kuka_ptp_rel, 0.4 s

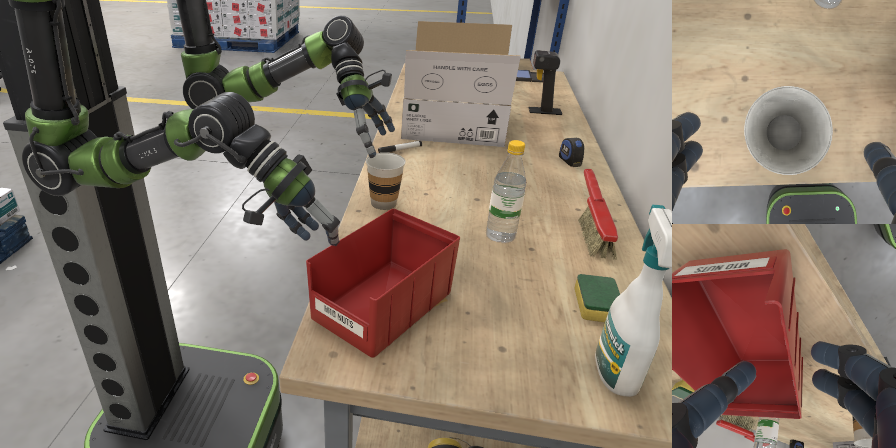R joints 8 -16 131 -1 -61 -146, 475 -231 162, 35 29 -89, -82 55 -14, 41, tips 0 -30 146, 12 28 147, -12 28 147. L joints 6 -4 121 45 -97 81, 513 178 161, 47 -5 -88, -10 -100 0, 122, tips 0 70 145, 12 -69 146, -12 -69 146. Torso joints 771. Camera 663 -957 642, -18 83 -53, 98 21 -1

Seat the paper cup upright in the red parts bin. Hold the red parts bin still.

R: PTP_REL {A1 0.40, A2 -0.69, A3 -2.37, A4 0.34, A5 3.07, A6 -0.35}
R: GRIP(41.7)
L: PTP_REL {A1 -0.85, A2 -0.30, A3 -2.27, A4 -0.49, A5 2.36, A6 -1.28}
